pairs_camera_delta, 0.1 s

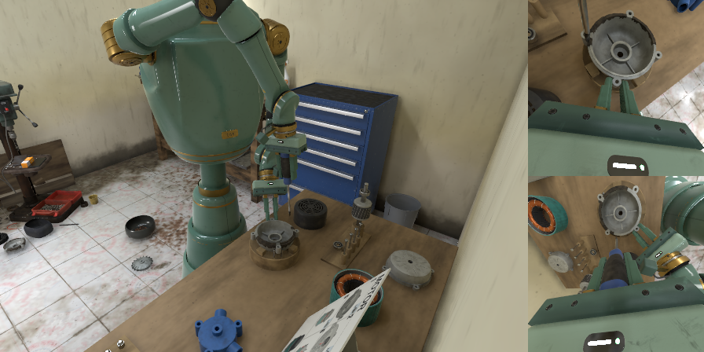R 70 -5 905, 10 91 40, -82 -15 55, 29. L 25 134 1011, 7 98 -20, -99 4 -12, 15. Base. Camera 676, 1 -88 -47

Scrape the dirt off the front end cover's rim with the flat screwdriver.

R: position x=+0 y=+0 z=-2 rotation rx=+0.4 ry=+1.2 rz=+1.0 grip=-10 | L: position x=+0 y=+0 z=+0 rotation rx=+0.1 ry=+0.0 rz=-0.1 grip=-15
